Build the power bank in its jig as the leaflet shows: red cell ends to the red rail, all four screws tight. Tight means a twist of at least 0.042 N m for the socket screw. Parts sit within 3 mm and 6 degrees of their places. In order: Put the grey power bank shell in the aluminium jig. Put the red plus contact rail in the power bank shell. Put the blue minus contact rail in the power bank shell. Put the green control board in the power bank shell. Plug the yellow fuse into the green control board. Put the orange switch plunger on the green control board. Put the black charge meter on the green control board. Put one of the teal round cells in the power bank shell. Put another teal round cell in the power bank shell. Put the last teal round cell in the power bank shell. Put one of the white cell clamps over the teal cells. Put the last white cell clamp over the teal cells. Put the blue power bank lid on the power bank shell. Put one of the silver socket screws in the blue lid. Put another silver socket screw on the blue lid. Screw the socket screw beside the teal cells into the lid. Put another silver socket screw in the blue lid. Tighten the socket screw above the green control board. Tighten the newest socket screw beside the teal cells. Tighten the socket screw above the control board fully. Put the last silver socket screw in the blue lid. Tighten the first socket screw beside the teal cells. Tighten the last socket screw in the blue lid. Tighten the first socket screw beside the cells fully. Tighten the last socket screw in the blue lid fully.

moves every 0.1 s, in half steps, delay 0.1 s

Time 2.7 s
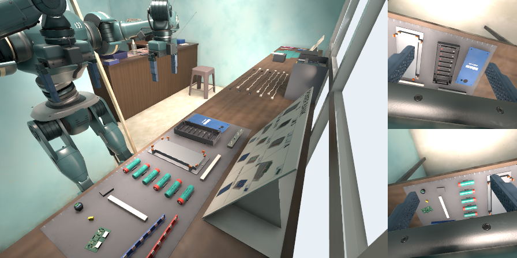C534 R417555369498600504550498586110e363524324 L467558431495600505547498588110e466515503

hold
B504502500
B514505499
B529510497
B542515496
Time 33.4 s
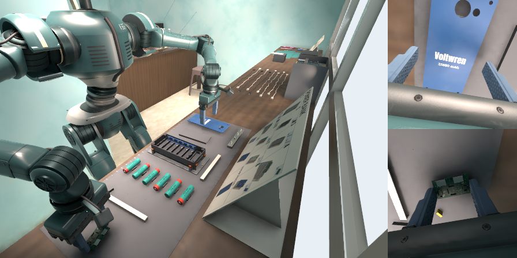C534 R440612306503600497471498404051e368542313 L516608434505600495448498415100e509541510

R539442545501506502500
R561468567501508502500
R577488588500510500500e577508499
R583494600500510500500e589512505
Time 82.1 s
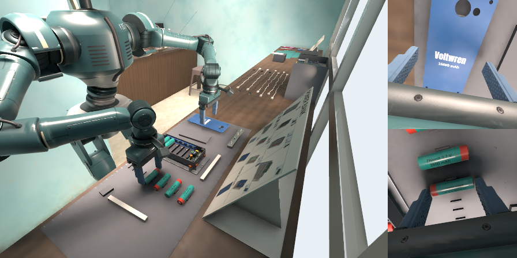C534 R463615353502600497448498415064e397555319 L516608434505600495448498415100e509541510

hold
R500500500500500500495
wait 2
R501486502500496500500
R501468504500490500500
R504446509500478500500
R507434512500466500500e518466494
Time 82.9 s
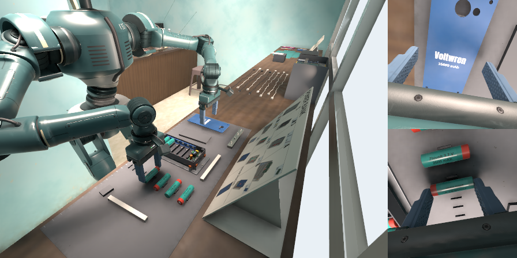C534 R463610354502600497452498412064e398552318 L516608434505600495448498415100e509541510

R510444517500452500500
R510466520500438500500
R512486526500422500500
R513496530500410500500
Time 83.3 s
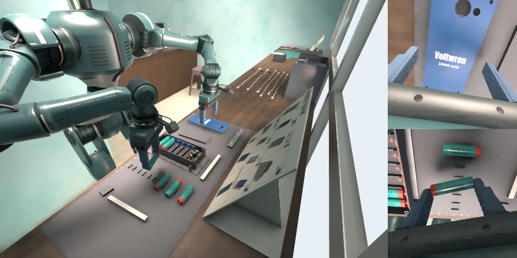C534 R465600357503600498489498401064e402548318 L516608434505600495448498415100e509541510

R514500535500402500500
R515500536500398500500
R518500537500396500500
R517500535500396500500
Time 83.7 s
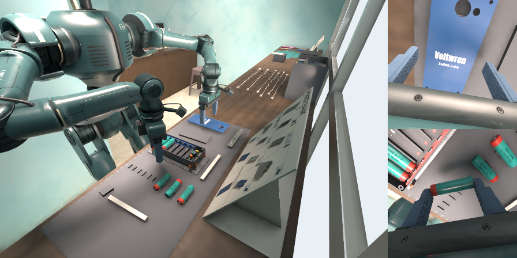C534 R467600363504600500557498418064e409547320 L516608434505600495448498415100e509541510

R517500535500394500500
R519500535500394500500
R519500535500394500500
R517498535500396500500
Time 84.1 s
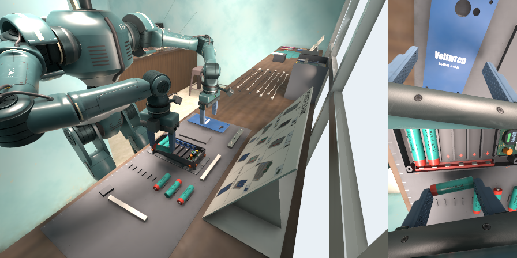C534 R472600369503600502598498480064e416545324 L516608434505600495448498415100e509541510

R517498535500398500500
R517500535500400500500
R513502530500410500500
R512500526500420500500
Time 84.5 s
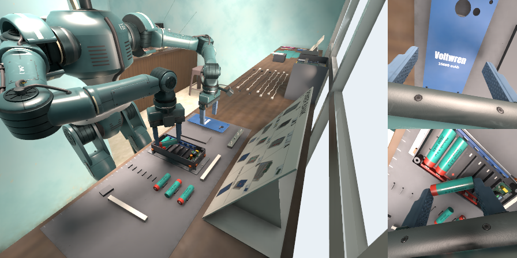C534 R477600376500600503587498550064e422544327 L516608434505600495448498415100e509541510

R510498520500436500500
R508498517500452500500
R506500511500468500500
R504500505500480500500
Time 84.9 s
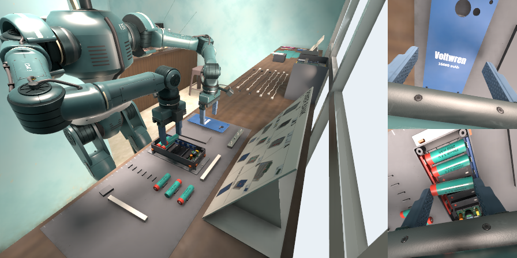C534 R480600380499600503558498582064e425543329 L516608434505600495448498415100e509541510

R501498502500490500500
hold
hold
hold
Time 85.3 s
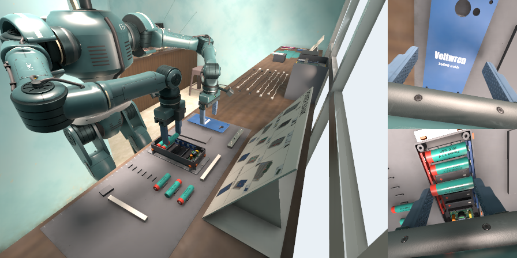C534 R480600381498600503552498585064e425542329 L516608434505600495448498415100e509541510

R500504500
R500510500
R498520501
R498526501
R501526502
